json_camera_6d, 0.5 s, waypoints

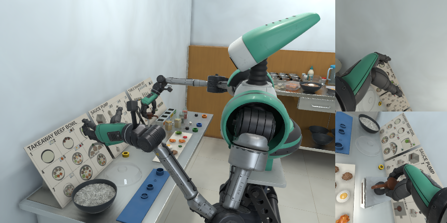R -110 25 1616, -1 94 35, -81 20 -55, 25, tips 15 25 124, 23 65 125, 6 66 125, -10 43 56, -22 42 51. L -207 15 875, -34 -42 84, 91 -36 19, 96, tips 15 12 123, 21 -106 124, 4 -106 125, -13 -107 122, -28 -104 102. Base. Camera 797, 1 -94 -35
{"right": {"position": [-0.110, 0.025, 1.616], "rotation": [0.588, 0.293, -0.754, -0.809, 0.196, -0.554], "gripper": 0.025, "thumb": [0.015, 0.025, 0.124], "index": [0.023, 0.065, 0.125], "middle": [0.006, 0.066, 0.125], "ring": [-0.010, 0.043, 0.056], "little": [-0.022, 0.042, 0.051]}, "left": {"position": [-0.207, 0.015, 0.875], "rotation": [-0.225, -0.831, -0.509, 0.914, -0.361, 0.185], "gripper": 0.096, "thumb": [0.015, 0.012, 0.123], "index": [0.021, -0.106, 0.124], "middle": [0.004, -0.106, 0.125], "ring": [-0.013, -0.107, 0.122], "little": [-0.028, -0.104, 0.102]}, "base": [0.000, 0.000, 0.000]}

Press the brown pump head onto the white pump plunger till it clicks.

{"right": {"position": [-0.111, 0.030, 1.618], "rotation": [0.581, 0.295, -0.759, -0.814, 0.191, -0.549], "gripper": 0.011, "thumb": [0.016, 0.039, 0.120], "index": [0.022, 0.059, 0.123], "middle": [0.006, 0.058, 0.122], "ring": [-0.010, 0.043, 0.056], "little": [-0.021, 0.042, 0.051]}, "left": {"position": [-0.207, 0.015, 0.875], "rotation": [-0.229, -0.831, -0.507, 0.913, -0.364, 0.184], "gripper": 0.096, "thumb": [0.015, 0.012, 0.123], "index": [0.021, -0.106, 0.124], "middle": [0.004, -0.106, 0.125], "ring": [-0.013, -0.107, 0.122], "little": [-0.028, -0.104, 0.102]}, "base": [0.000, 0.000, 0.000]}
